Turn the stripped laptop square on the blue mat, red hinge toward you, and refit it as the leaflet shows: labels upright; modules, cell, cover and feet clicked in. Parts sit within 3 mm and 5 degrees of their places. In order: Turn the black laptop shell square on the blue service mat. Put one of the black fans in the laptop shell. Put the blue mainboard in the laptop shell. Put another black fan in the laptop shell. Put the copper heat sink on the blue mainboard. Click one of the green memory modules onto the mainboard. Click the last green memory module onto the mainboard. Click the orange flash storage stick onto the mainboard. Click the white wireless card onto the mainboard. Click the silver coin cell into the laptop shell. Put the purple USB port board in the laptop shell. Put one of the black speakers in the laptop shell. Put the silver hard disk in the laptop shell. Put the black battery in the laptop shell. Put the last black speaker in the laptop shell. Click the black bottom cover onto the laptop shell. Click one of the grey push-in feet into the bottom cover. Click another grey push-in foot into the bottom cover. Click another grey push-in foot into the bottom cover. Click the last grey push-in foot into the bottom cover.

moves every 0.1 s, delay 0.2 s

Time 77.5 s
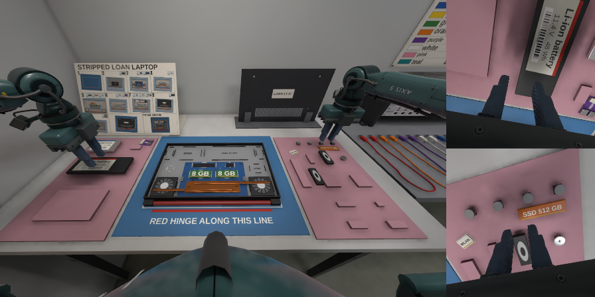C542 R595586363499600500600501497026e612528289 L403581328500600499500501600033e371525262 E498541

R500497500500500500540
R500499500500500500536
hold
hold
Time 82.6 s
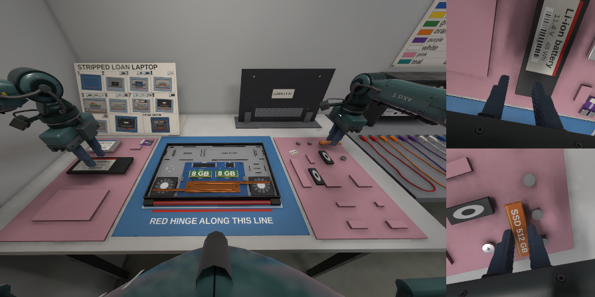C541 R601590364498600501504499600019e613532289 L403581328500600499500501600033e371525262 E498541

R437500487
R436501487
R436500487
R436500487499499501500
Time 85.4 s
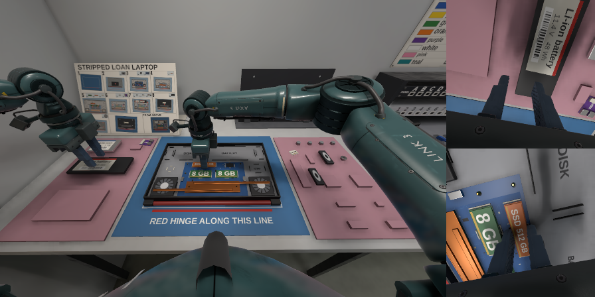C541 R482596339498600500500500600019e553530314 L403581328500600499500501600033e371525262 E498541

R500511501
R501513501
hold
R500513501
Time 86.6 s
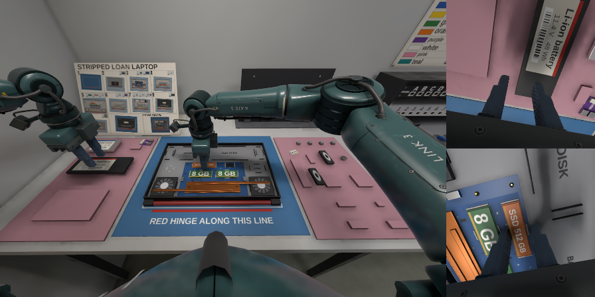C542 R482596339498600500500500600026e553530314 L403581328500600499500501600033e371525261 E498541

hold
hold
R501485501
R506472502500499500500
R524472505500496500500
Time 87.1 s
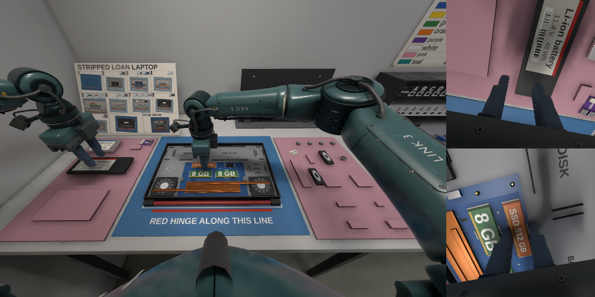C542 R482596339498600500500500600024e553530314 L403581328500600499500501600033e371525261 E498541

R543484509500494500503
R556494513500493500500
R561501514500493499500e549498491
R563504514499493499500e547499488
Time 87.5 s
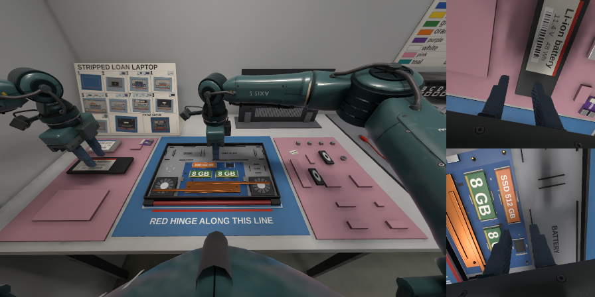C542 R498586343498600501492499600027e568525312 L403581328500600499500501600033e371525261 E498541

R563504514499492500500
R562505513500492500500
R563505513500492499500
R564505514500492499503
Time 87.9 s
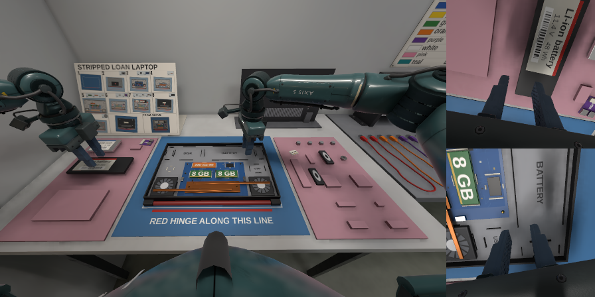C542 R522587348498600500482499598027e583525308 L403581328500600499500501600033e371525261 E498541

R563504515500492499500
R562504514500492499500
R560504513500493499500
R547504510500494500500
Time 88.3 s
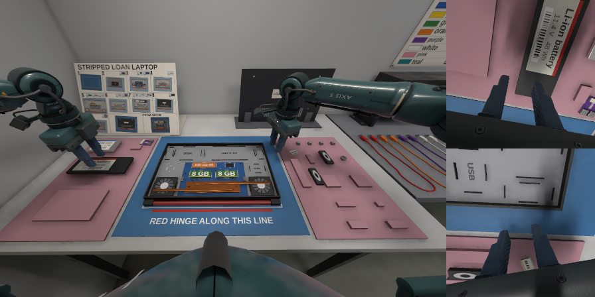C542 R549589354499600501471499596030e599528300 L403581328500600499500501600033e371525261 E498541

R533503507500496500500
R517501504
R506500502500499499500
hold
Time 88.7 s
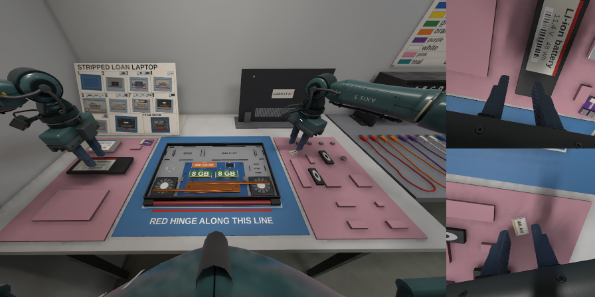C542 R567591358498600501464499593030e607531294 L403581328500600499500501600033e371525261 E498541

hold
hold
R499509499e499499501
R498517499
R499518500
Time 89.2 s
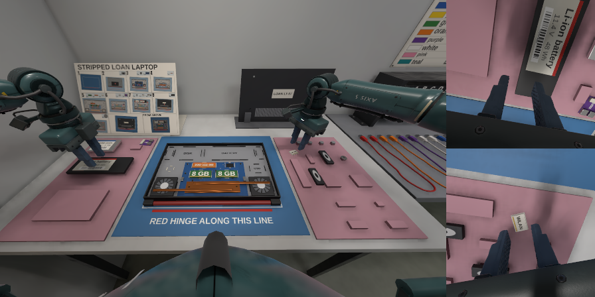C542 R568591359499600500463499593030e607531294 L403581328500600499500501600033e371525261 E498541

R500515500
R500509500
R499504500
hold
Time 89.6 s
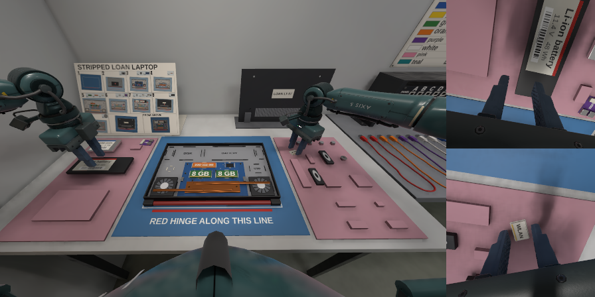C542 R568598358499600500463499593030e607533295 L403581328500600499500501600033e371525262 E498541

hold
R500500500
hold
R500500500500500500470
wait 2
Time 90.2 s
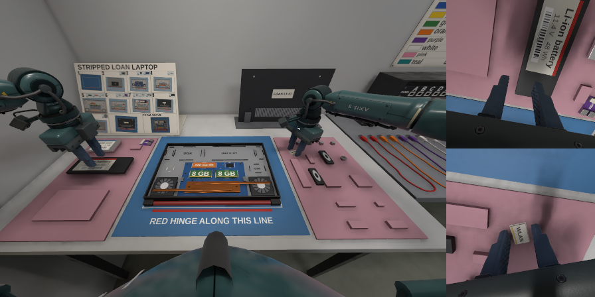C542 R567598358499600500463499593030e607533295 L403581328500600499500501600033e371525262 E498541

hold
hold
hold
R499486500
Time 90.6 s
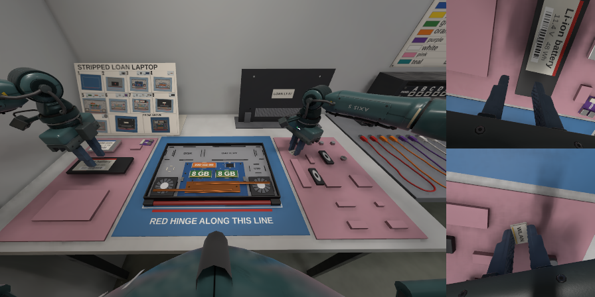C542 R567598358499600500463499593019e607533295 L403581328500600499500501600033e371525262 E498541

R495473498500501500500
R478473493500504500500
R459482488500507500500
R446491484500509500500
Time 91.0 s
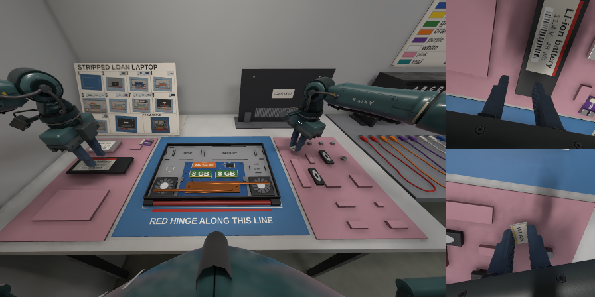C541 R563590357499600501466499594019e606530295 L403581328500600499500501600033e371525262 E498541

R442497483500510500500e477492516
R442500483499510500500e473492517
R441500482499510501500
R441500482500510501500
